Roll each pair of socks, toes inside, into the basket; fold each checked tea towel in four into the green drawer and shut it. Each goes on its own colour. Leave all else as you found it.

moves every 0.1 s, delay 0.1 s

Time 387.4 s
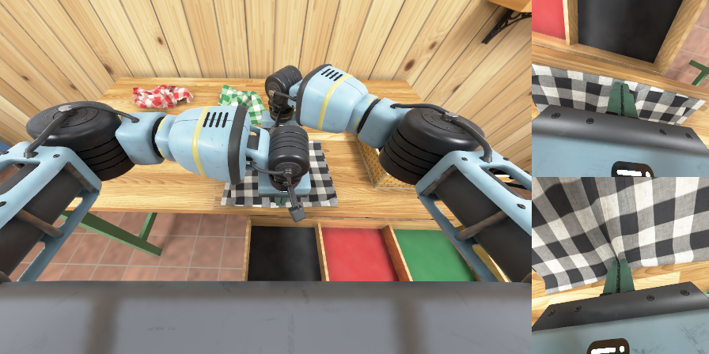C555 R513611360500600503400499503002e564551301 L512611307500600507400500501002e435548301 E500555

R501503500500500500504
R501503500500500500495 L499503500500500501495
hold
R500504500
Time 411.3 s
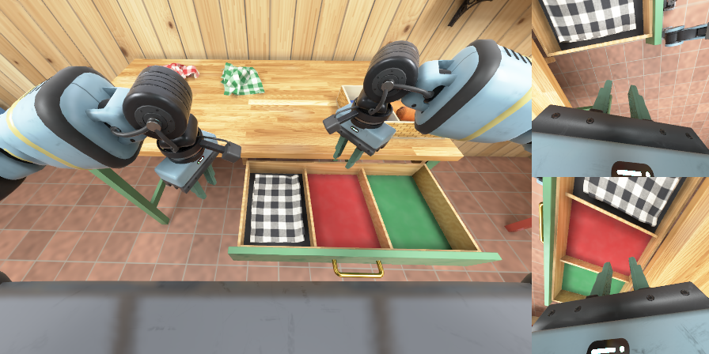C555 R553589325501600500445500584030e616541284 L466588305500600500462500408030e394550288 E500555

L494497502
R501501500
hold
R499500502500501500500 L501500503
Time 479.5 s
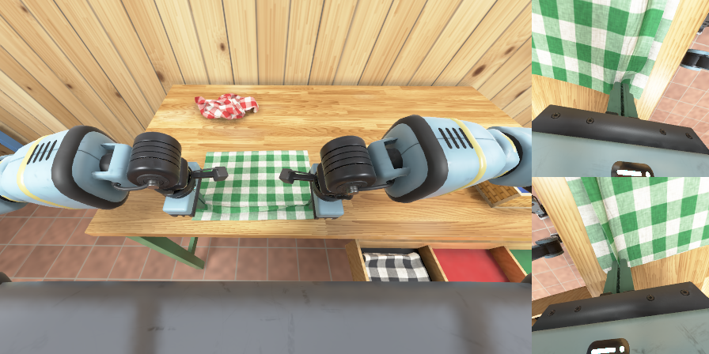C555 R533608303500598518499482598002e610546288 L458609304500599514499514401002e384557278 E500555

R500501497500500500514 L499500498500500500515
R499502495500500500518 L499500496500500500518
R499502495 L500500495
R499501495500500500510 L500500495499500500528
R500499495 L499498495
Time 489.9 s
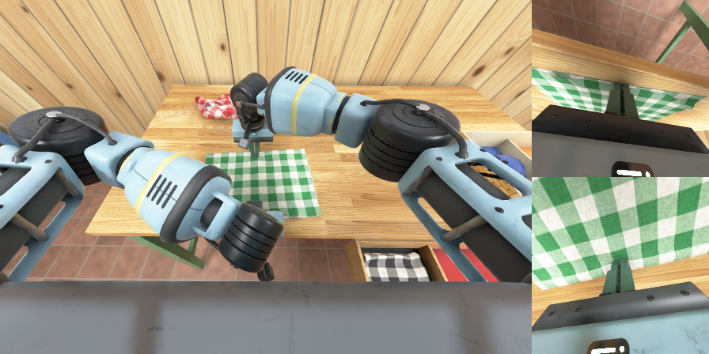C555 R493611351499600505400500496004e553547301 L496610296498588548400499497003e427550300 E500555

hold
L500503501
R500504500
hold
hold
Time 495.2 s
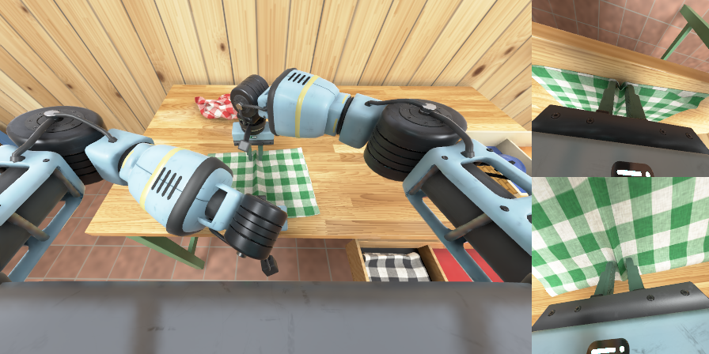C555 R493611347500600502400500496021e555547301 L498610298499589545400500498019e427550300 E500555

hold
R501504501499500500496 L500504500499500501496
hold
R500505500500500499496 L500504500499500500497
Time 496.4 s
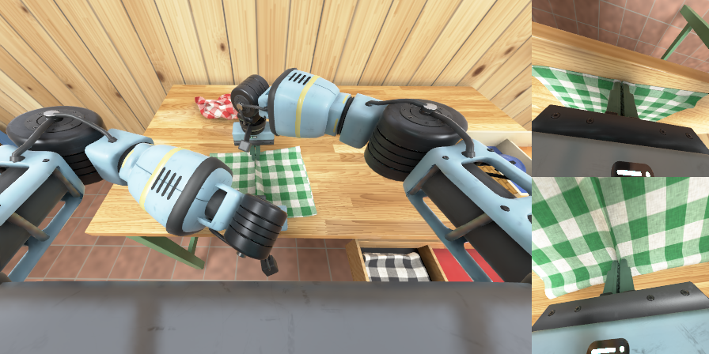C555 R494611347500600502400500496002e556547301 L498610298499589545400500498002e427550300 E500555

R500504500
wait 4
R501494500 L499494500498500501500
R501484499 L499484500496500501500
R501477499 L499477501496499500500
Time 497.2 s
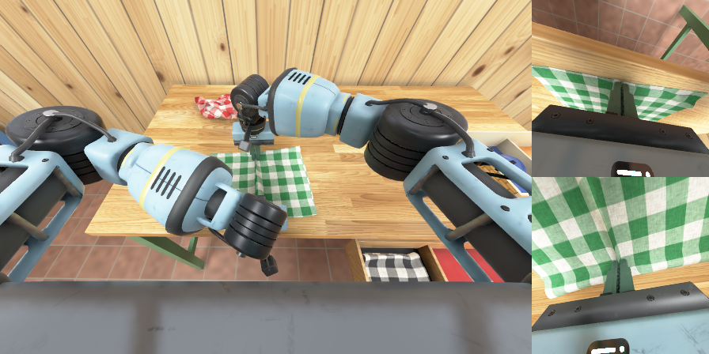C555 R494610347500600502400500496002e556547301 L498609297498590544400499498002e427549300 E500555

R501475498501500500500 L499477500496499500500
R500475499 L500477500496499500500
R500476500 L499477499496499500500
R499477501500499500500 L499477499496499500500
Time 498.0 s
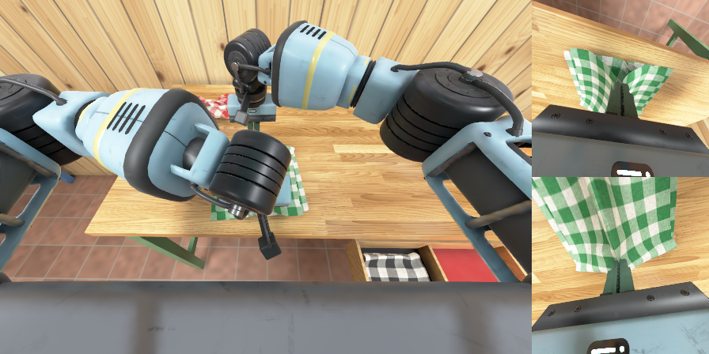C555 R494589347499600503400500495002e557536301 L498589297498594533400499496002e424538300 E500555

R500476501 L500477501497500500500e497478498
R501476501 L499477502497500500500e497471496
R501476501500499500500 L499477502496499500500e496476497
R502477500 L499478501496499499500
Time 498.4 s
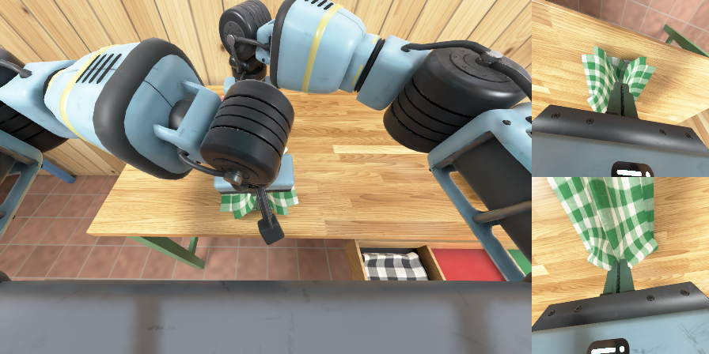C555 R494581348500600503400500495002e556531301 L497580298498596528400499496002e423531300 E500555

R502478499 L499477500496499500500
R501473500 L500474501496500500500
R501479499 L499479500496500500500e498483496
R501488500 L499488501e498485496
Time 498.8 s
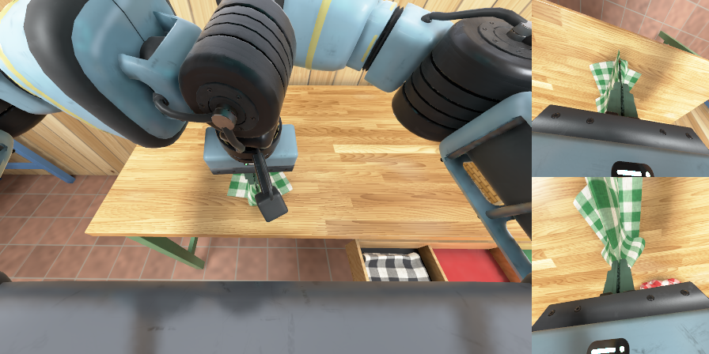C555 R494569347499600503400500494002e556525300 L497568298498598522400499495002e422524298 E500555

R500496500
L500501500
L500499500
hold
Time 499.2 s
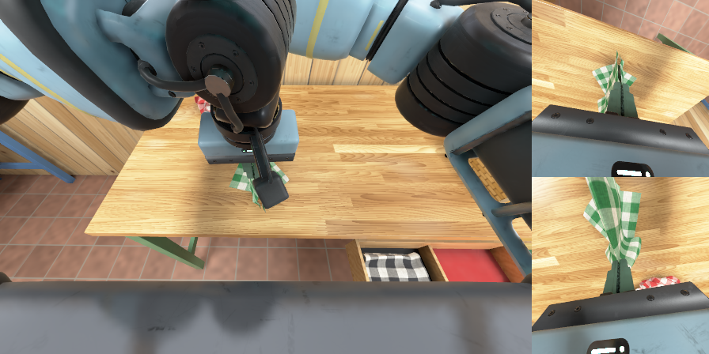C555 R495565347500600503400500494002e555523299 L497565298498598521400499495002e422520297 E500555

hold
hold
hold
hold
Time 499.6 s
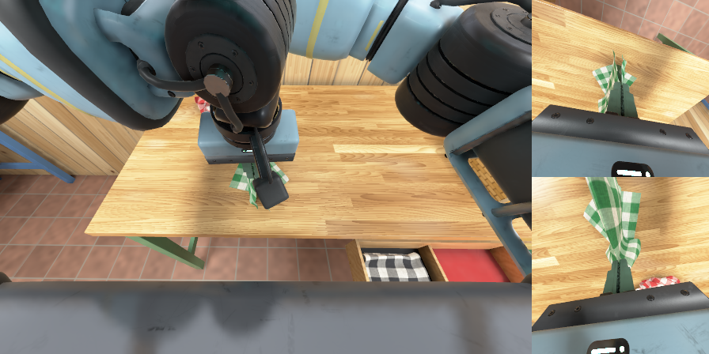C555 R495565347500600503400500494002e555523299 L497565298498598521400499495002e422520297 E500555

hold
hold
hold
hold
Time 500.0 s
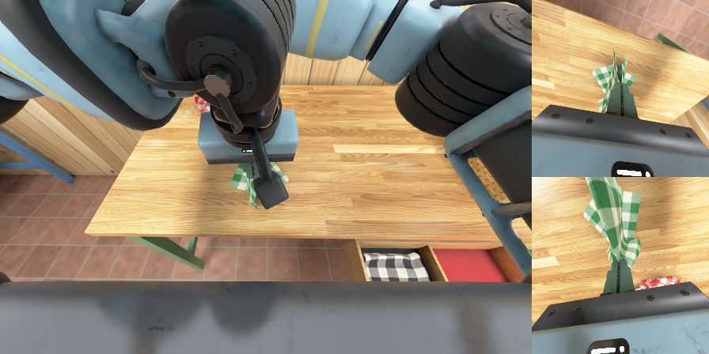C555 R495565347500600503400500494002e555523299 L497565298498598521400499495002e422520297 E500555

hold
hold
hold
hold
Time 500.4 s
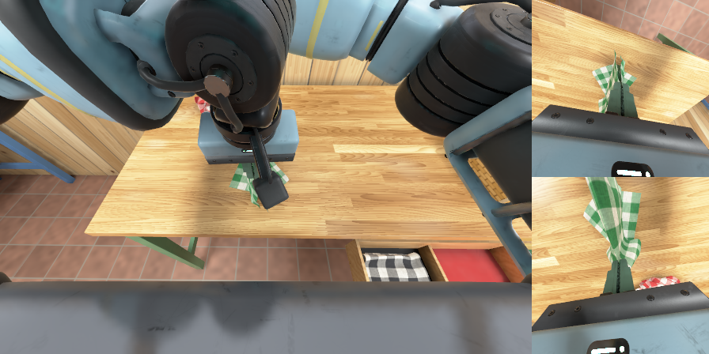C555 R495565347500600503400500494002e555523299 L497565298498598521400499495002e422520297 E500555

hold
hold
hold
hold
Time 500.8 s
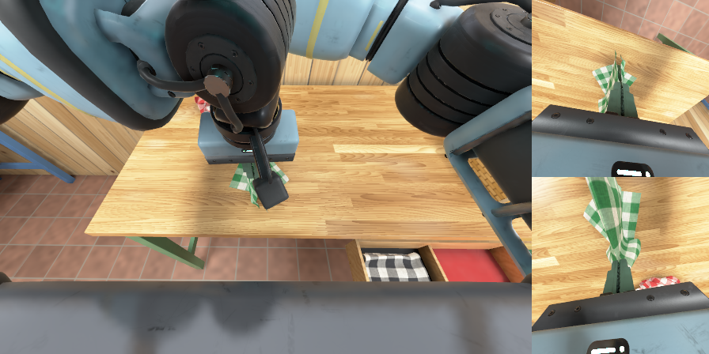C555 R495565347500600503400500494002e555523299 L497565298498598521400499495002e422520297 E500555

R499513503 L500502506
R499526506501500500500 L501504512
R498532507 L500504515501500500500
R498530506502501500500 L500503515
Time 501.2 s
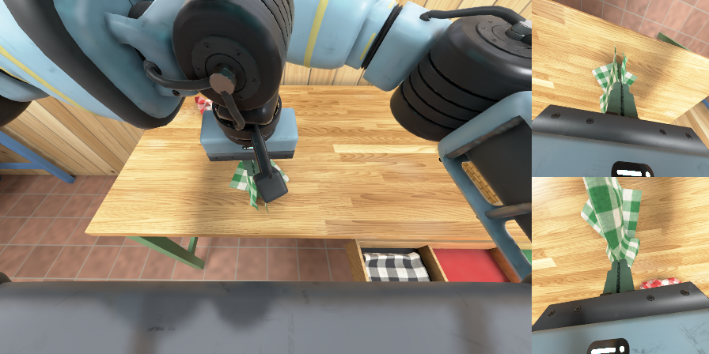C555 R494571348500600504400500494002e555526300 L497566301498598520400499495002e421521298 E500555

R498529504 L499503515501501500500
R499530505501501501500 L499503515501501500500
R499531505501501501500 L499504517
R500531505502501500500 L499505517501500500500
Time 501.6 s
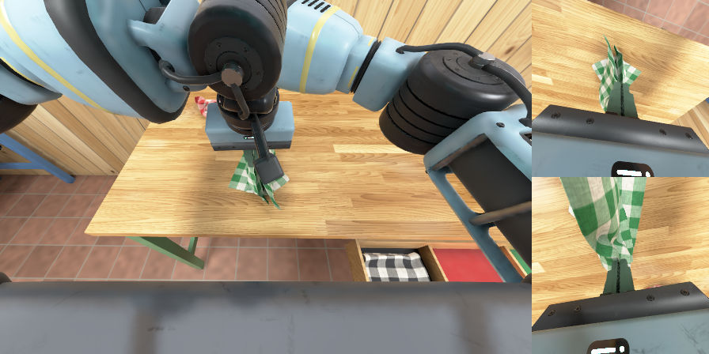C555 R494584351499600505400499495002e555533301 L497567307499598522400499496002e421522298 E500555

R500530503 L499505516501501500500
R500529503501501500500 L499504515
R500529504501501500500 L500503515501501500500
R500527505502500500500 L500503513
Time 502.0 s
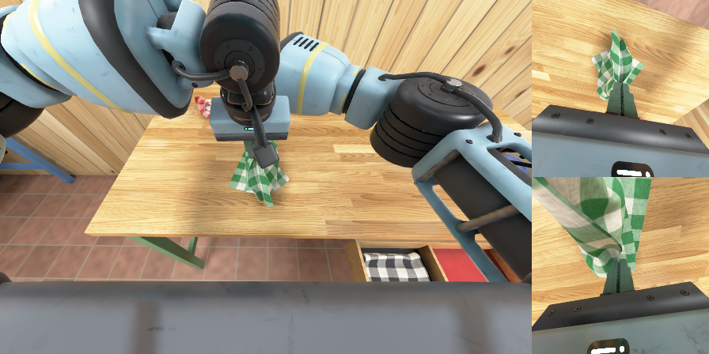C555 R494597352499600507400499497002e555540301 L496569314499597523400499497002e420524298 E500555

R500516504 L500502508
L500500502501500499500
R500501501
hold
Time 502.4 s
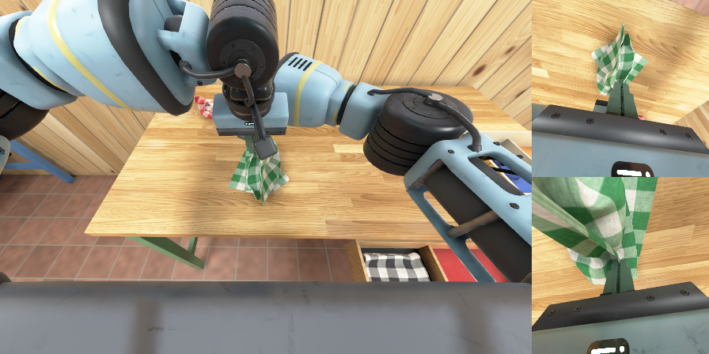C555 R493604353499600509400500497002e554544301 L496570318499597524400500497002e420525298 E500555

hold
hold
hold
hold
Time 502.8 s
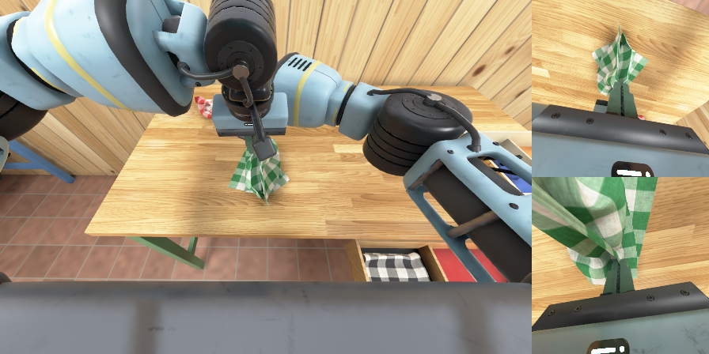C555 R493604354499600509400500497002e554544301 L496570318500597524400500497002e420525298 E500555

hold
R501500501500501500514 L500499501
R502499501500501500516
L500499501500500501500
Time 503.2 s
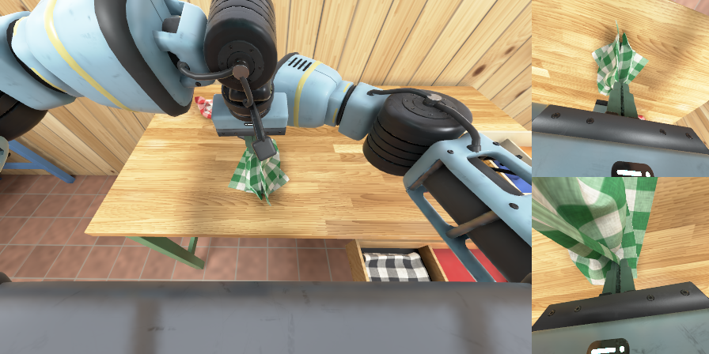C555 R494604354499600509400500497011e554544301 L496570318500597524400500497002e420525298 E500555

R502498501500500500510 L500499502
R505498501
R509496500
R516494499 L500500501
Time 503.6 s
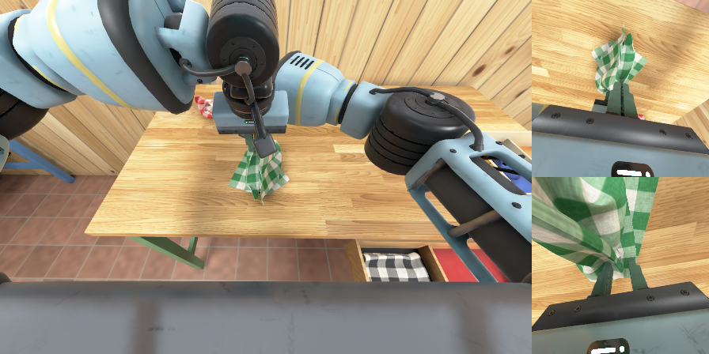C555 R495604354500600509400500498028e555544301 L496570319499597524400499497002e420525298 E500555

R524491499
R530489498 L500500502
R533488496500502500500 L500501503
R533489493499507501500 L500503505
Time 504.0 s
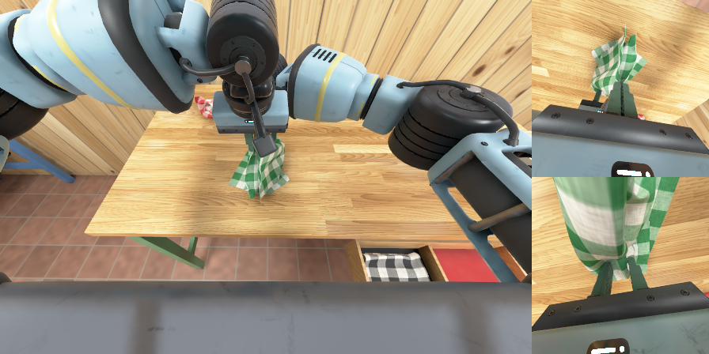C555 R504600353499600509400500497028e566541301 L496570319499597524400500497002e420525298 E500555

R532492489497512501500e533492496 L499504508
R532495487497515500500 L499505511
R530496487497516500500 L498506513
R529498486497516501500 L498506514
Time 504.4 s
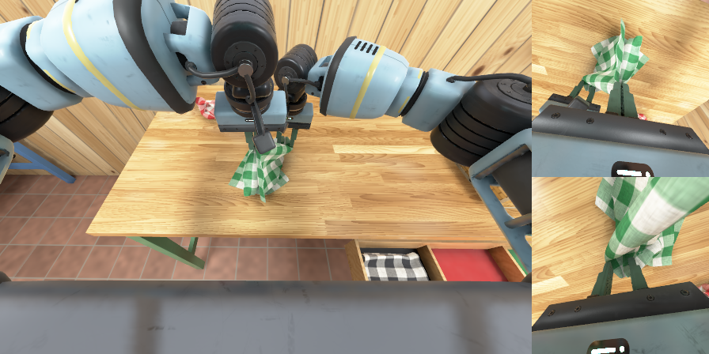C555 R519597350500600507401499513028e581539300 L496572323499597524400499497002e420526299 E500555

R529496486497516501500 L498505514
R527496485497516501500 L499507514
R524495485497517500500 L499509515
R520496486497516500500 L499512518
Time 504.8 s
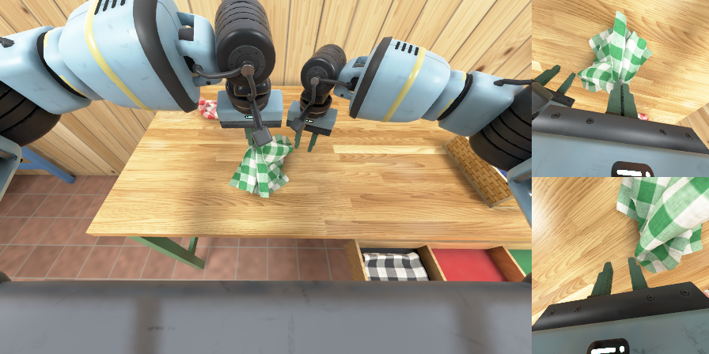C555 R531596343499600503407498537028e594539297 L495575329499597524400500497002e420528299 E500555

R515497487498515500500 L499516522
R509499488499515500500 L499520525
R505500489500515500500 L499523528
R504501489500514500500 L499525528
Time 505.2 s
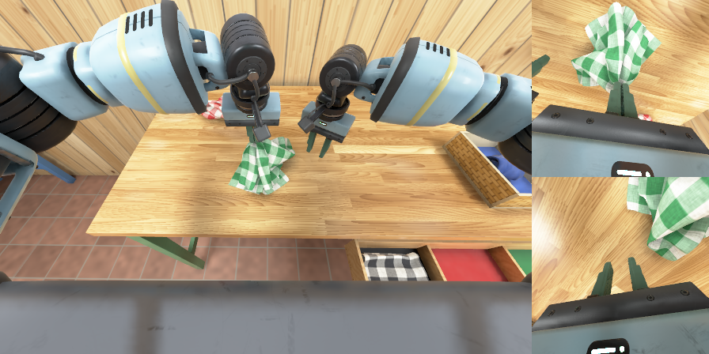C555 R538594337499600500419499558028e601538293 L495582338499597524400499497002e422533300 E500555

R504501489500514500500 L500527528
R503501489499515500500 L500526528
R502500490499514500500 L500523525500500500515
R501500492500511500500 L500517520500500500506
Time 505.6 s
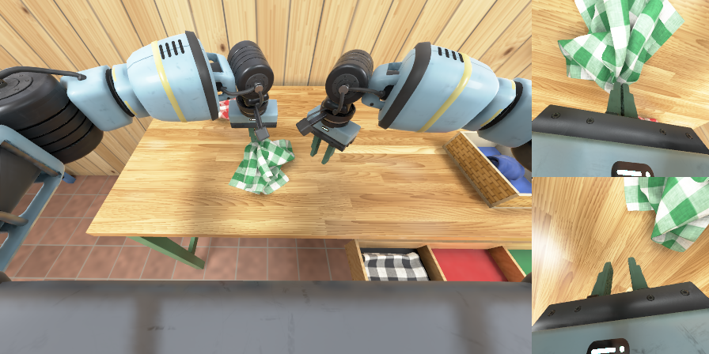C555 R539595332500600500434499575028e605539292 L494593350499597524400499497002e427539301 E500555

R501500495500506500500 L500512514501500500513
R501500497500503500500 L499507507
L499503502500500500517
hold
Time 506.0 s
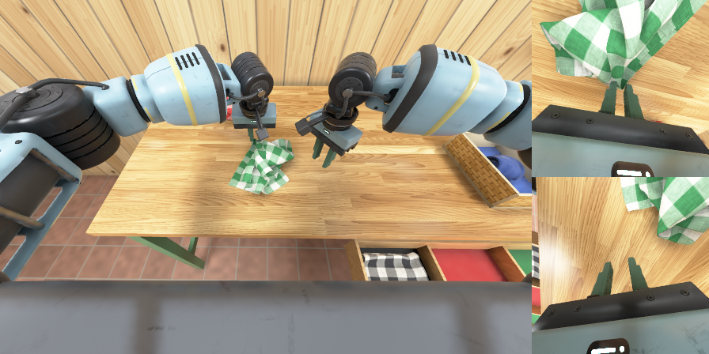C555 R540595330500600500443500582028e606539291 L494599357499597524400499497015e430542301 E500555

L499500499500500499504
L498498497500496499500
L496495495498492499500
L493492493497488498500
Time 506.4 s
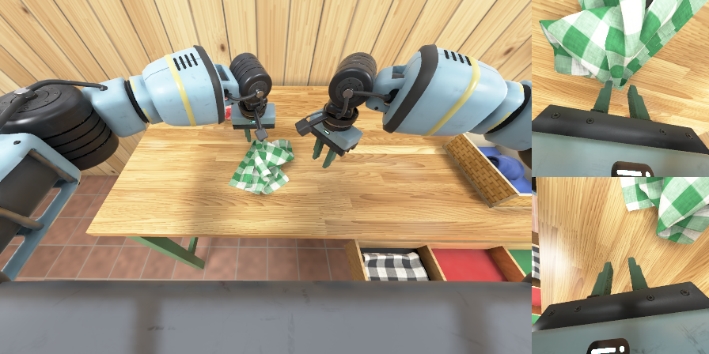C555 R540595330500600500443500582028e606539291 L494599356499597523400500495028e430542301 E500555

L491492492497485497500
L490490491496484496500
L490489489496484497500
L491491487496484497500
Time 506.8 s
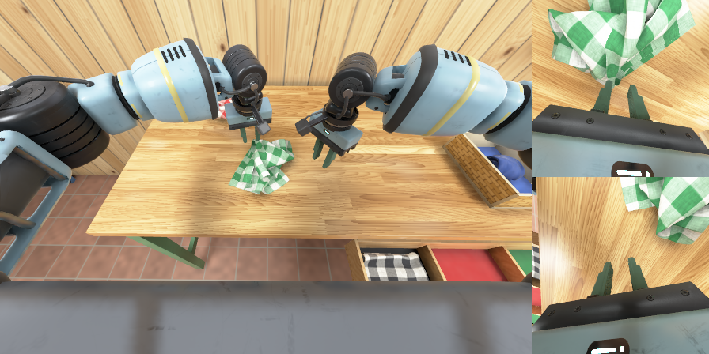C555 R540595330500600500443500582028e606539291 L490595353499598518403504475028e426541301 E500555

L492494486496484497500
R499500499 L492498485497484498500
R499500498 L493501484497484499500
R498500498 L493503483497483499500
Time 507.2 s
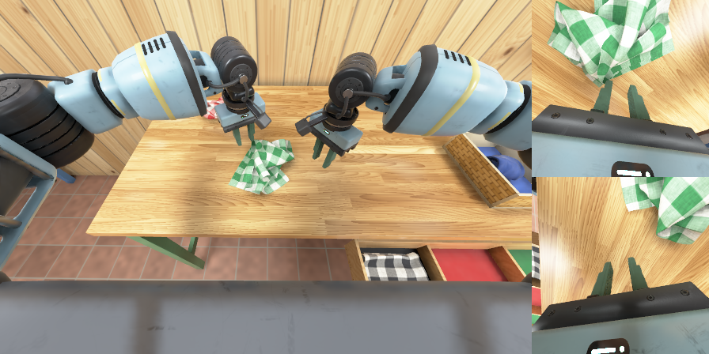C555 R540595330500600500443500582028e606539291 L486592347499599513413505452028e421540300 E500555

R498500498 L494505483498483499500
L495505483498484499500
R499500499 L496505483497484498500
R499500499 L496505482497483498500
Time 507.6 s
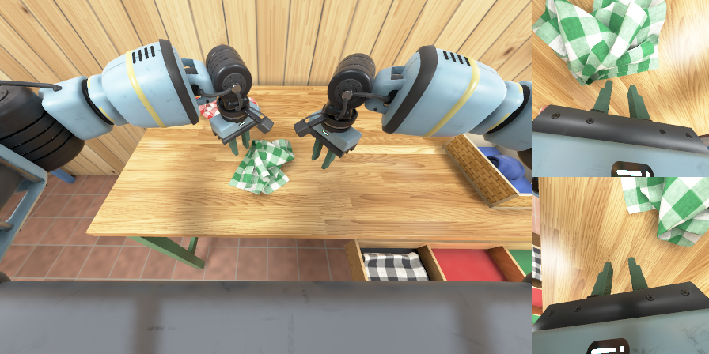C555 R539595329500600500443499582028e606539291 L484594340498600509428505431028e417542299 E500555

R499500498 L495505482497483499500
R498500498 L495504482498484499500
R498500498 L494504482498484499500e490500497
Re500496500 L494504482497484499500
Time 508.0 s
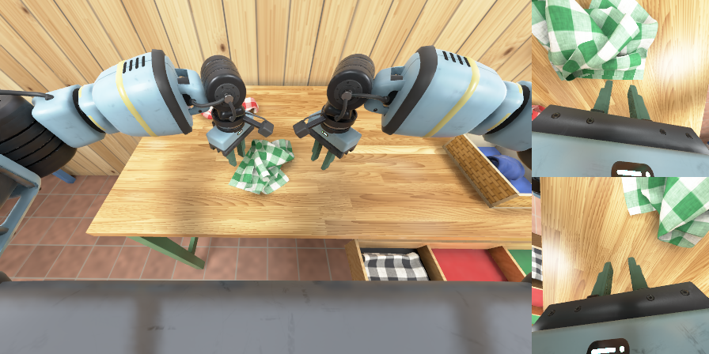C555 R539595328500600500443499582028e606539291 L482596332498600505447504415028e412544297 E500555

R498500499 L494504482497484499500
R498499499 L495505482497484499500
R499501497 L495506482497484499500
L497503489499490499500
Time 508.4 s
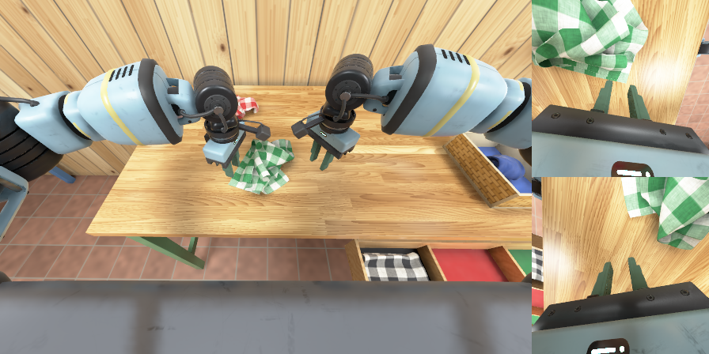C555 R538595328500600500443499582028e606538291 L479598324499600501470501405028e408544295 E500555

hold
hold
hold
hold
L499512500499505500489
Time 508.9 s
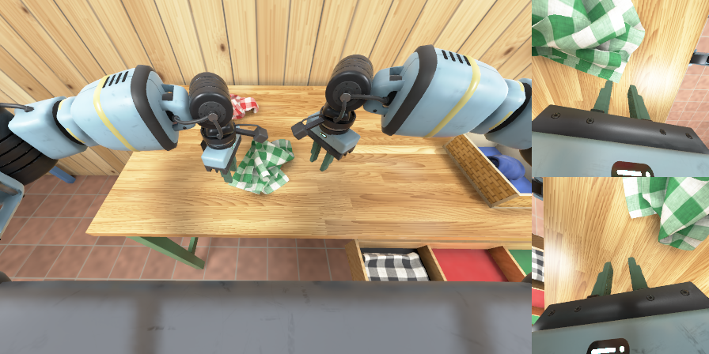C555 R538595327500600500443499582028e606538291 L478599321500600500478500402028e406545295 E500555

L498524501499509500500
L498529502500508500500
L499526501501505500500
L499516500
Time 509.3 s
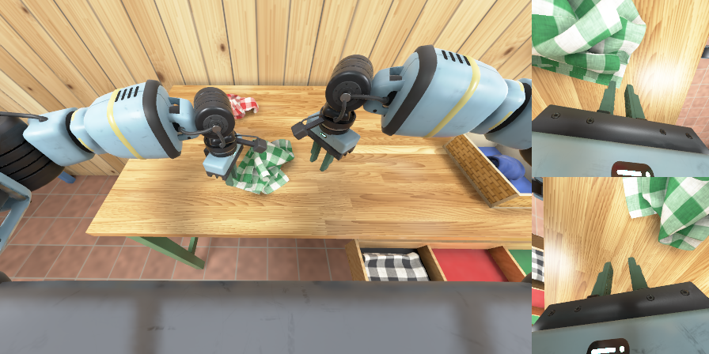C555 R538595327500600500443500582028e606538291 L478607322500600499469499405017e406549294 E500555

hold
hold
hold
L502501500
L503502499
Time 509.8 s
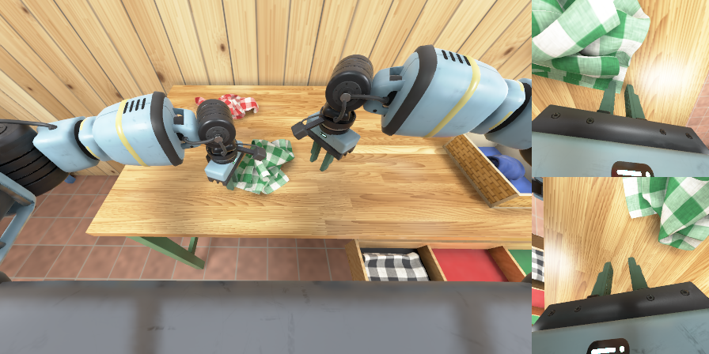C555 R538595327500600500443500582028e606538291 L477611322500600500468500405017e406551294 E500555

L503503499
L502503499
L501503499
L500503499499500500500
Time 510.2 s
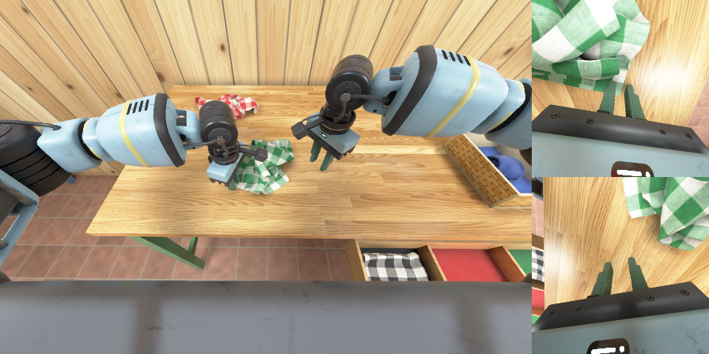C555 R538595327500600500443499582028e606538291 L479611321500600500468500405017e407552294 E500555

L500503500499500500497
L500503500499500500507
L500503499499500500507
hold
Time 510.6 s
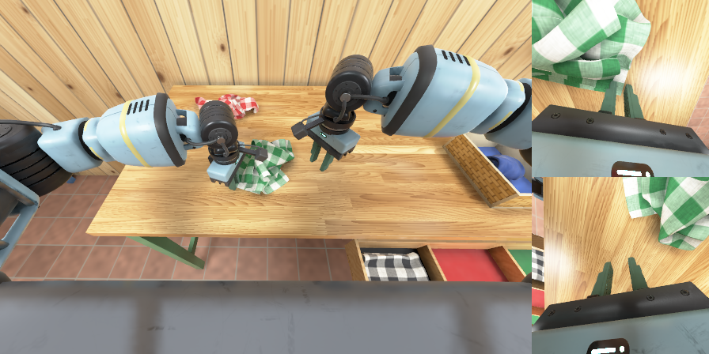C555 R538595327500600500443499582028e606538291 L479611322500600500468500405014e407552294 E500555

L499503499499500501497
hold
hold
hold
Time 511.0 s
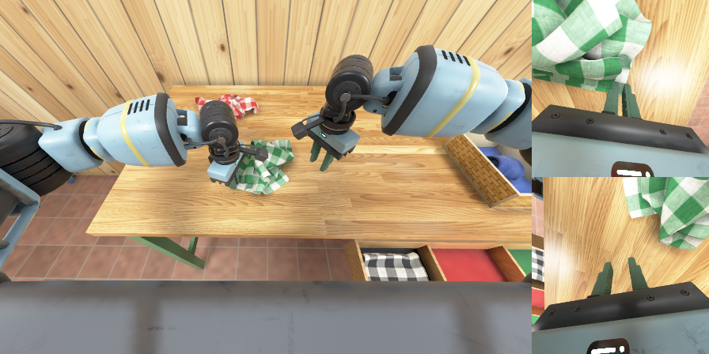C555 R538595327500600500443500582028e606538291 L479611322500600500468500405008e407552294 E500555

L499502499500500500497
L499503499
L499503499499500500508
hold
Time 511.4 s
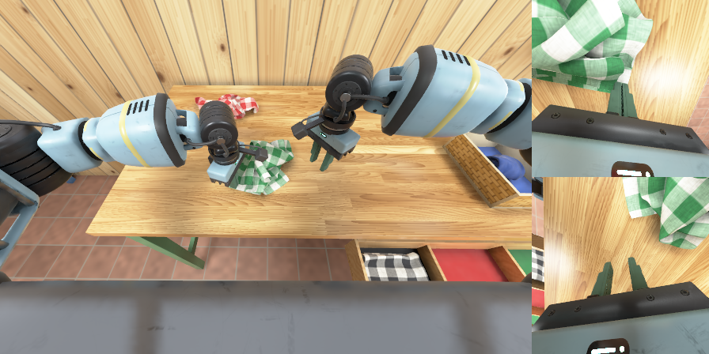C555 R538595327500600500443500582028e606538291 L479611321500600500468500405003e406552294 E500555

hold
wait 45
L500502500500500501497
hold
L499503500500500500504
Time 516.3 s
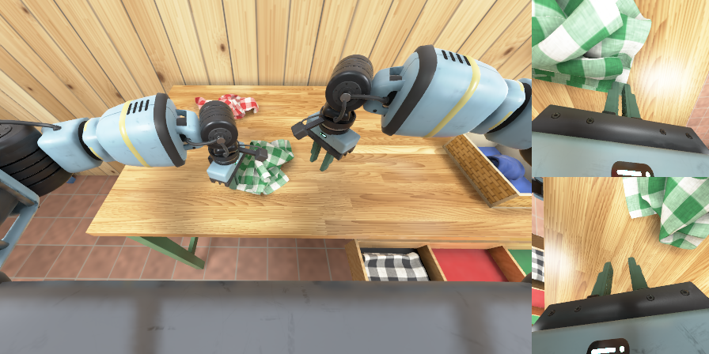C555 R538595327500600500443499582028e606538291 L479611321500600500468500405003e407552294 E500555

hold
hold
hold
L499503500499500501497
hold
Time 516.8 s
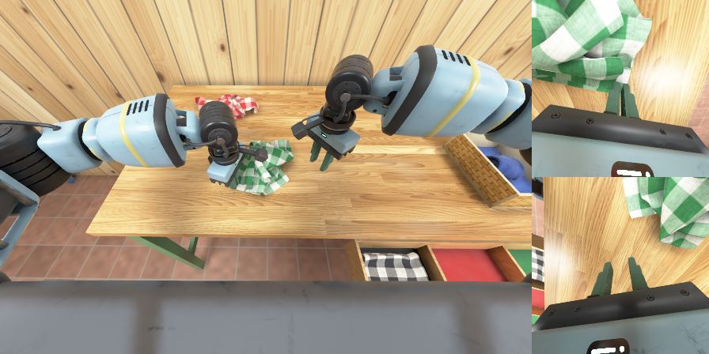C555 R538595327500600500443499582028e606538291 L479611321500600500468500405005e406552294 E500555

hold
L499502500500500500506
hold
L499503500
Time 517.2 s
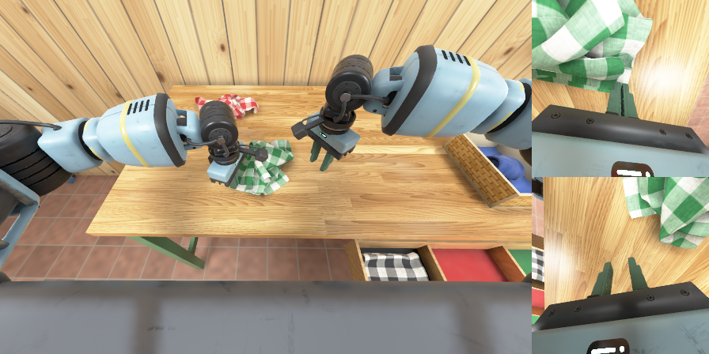C555 R538595327500600500443499582028e606538291 L479611321500600500468500405002e407552294 E500555

L500503500499500500495
hold
hold
hold
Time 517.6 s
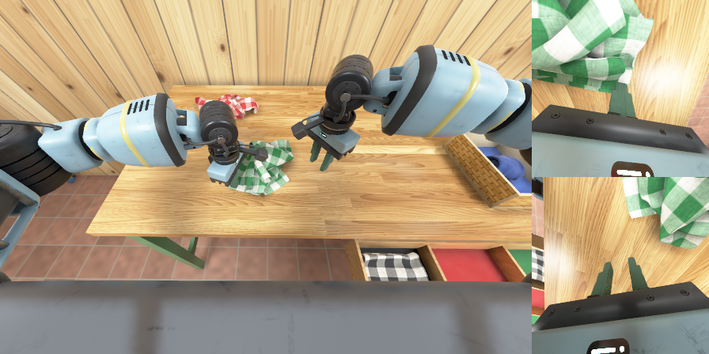C555 R538595327500600500443499582028e606538291 L479611321500600500468500405000e407552294 E500555

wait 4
L492499495500499501500
L484496490500497501500
L479494490500495500500
L478493492500494500500
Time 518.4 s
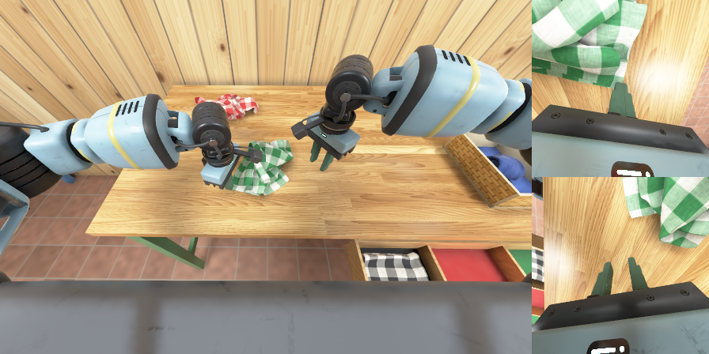C555 R538595327500600500443500582028e606538291 L474610319499600500471500404000e403551293 E500555

L477495493500493500500
L477497493500493500500
L477497493499493500500
R499500500 L479496494499494500500
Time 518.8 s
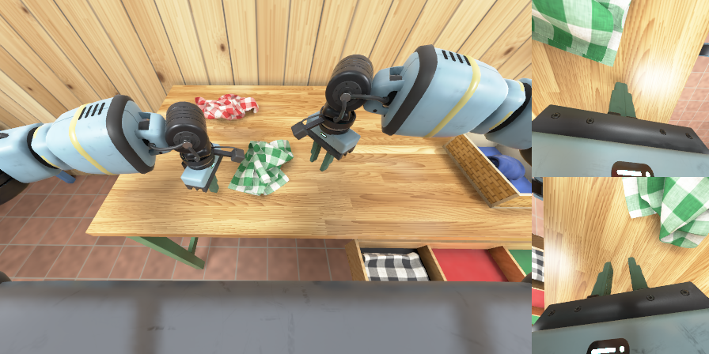C555 R538595327500600500443499582028e606538291 L464608315500600500480500402000e394550288 E500555

L486497497500496501500
hold
L500500500500500500500
hold
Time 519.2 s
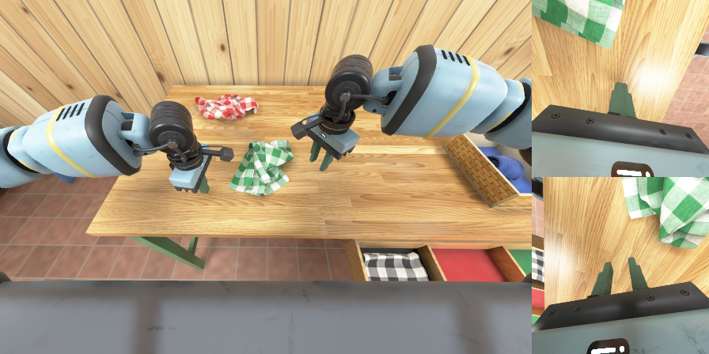C555 R538595327500600500443500582028e606538291 L460607314499600500485500401000e389550284 E500555

R500500500 L502500501
L510500506500502500500
L519500511500505500500
L523500513500506500500
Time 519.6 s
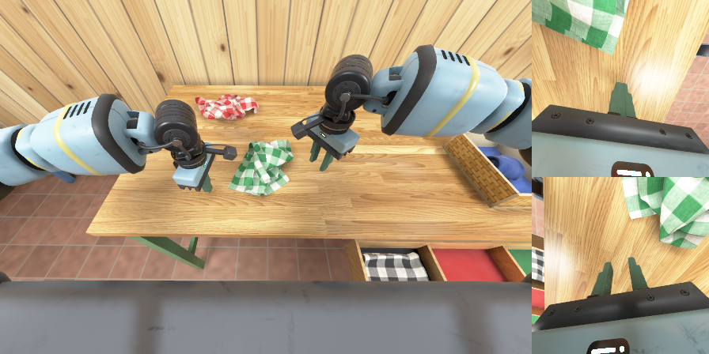C555 R538595327500600500443500582028e606538291 L463607316499600500483500401000e391550286 E500555

L523500513500506499500
L521502513500506499500
L520505513500505499500
L520507513500504500500
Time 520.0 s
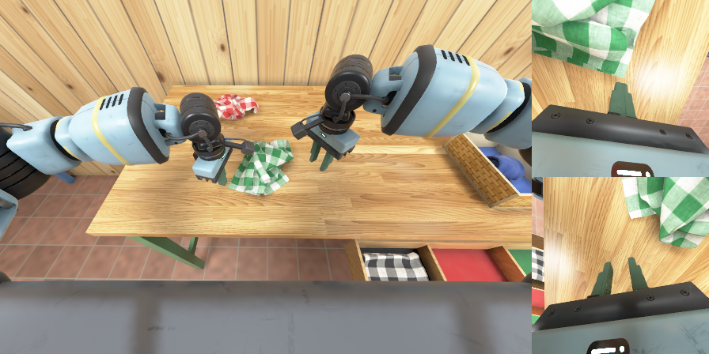C555 R538595327500600500443500582028e606538291 L472608322500600499474499403000e400551291 E500555

L518508512
L511505508501501500500
hold
L500500500
